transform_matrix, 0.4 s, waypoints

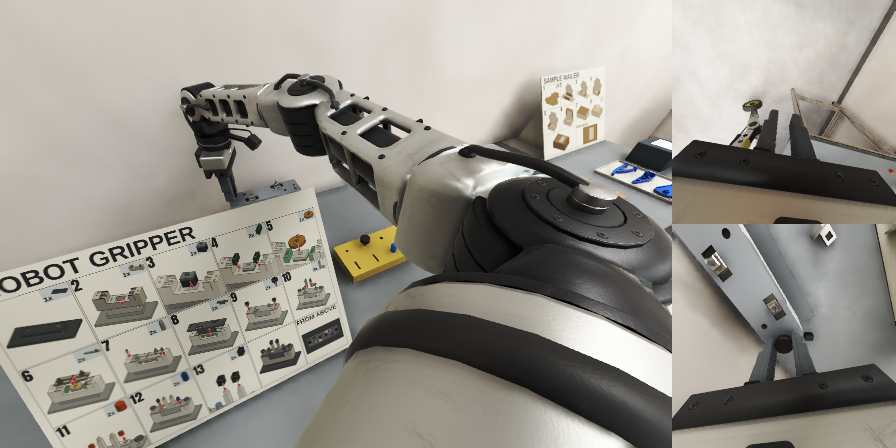R 606 -362 132, 0 0 -100, -68 74 0, 23. L 379 500 233, -1 0 -100, 92 -40 -1, 18. Base. Head -55 41. Camera 88 -69 503, 43 -61 -66, -82 -57 0
right matrix: -0.735 -0.678 0.003 0.606 -0.678 0.735 0.003 -0.362 -0.004 0.000 -1.000 0.132; gripper: 0.023
left matrix: 0.398 0.917 -0.006 0.379 0.917 -0.398 0.000 0.500 -0.002 -0.005 -1.000 0.233; gripper: 0.018
base: 0.000 0.000 0.000
head: -0.959 0.721

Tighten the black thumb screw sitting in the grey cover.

right matrix: -0.759 -0.652 0.003 0.605 -0.652 0.759 0.001 -0.362 -0.003 -0.001 -1.000 0.132; gripper: 0.000
